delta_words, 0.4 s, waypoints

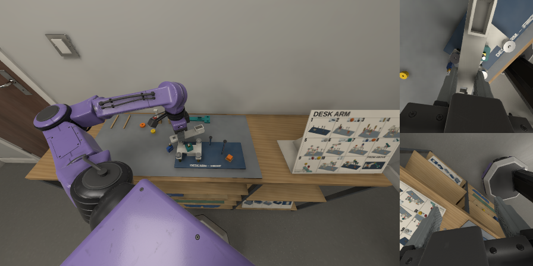R 468 311 21, 0 100 0, -64 0 -77, 94. L -87 463 352, 0 100 -1, 39 0 -92, 31. Base. Head 34 52. Camera 613, 0 78 62, 100 0 0

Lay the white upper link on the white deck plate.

R right 0 ccw 1 L right 60 down 10 near 4 ccw 4 close 31 B501500500
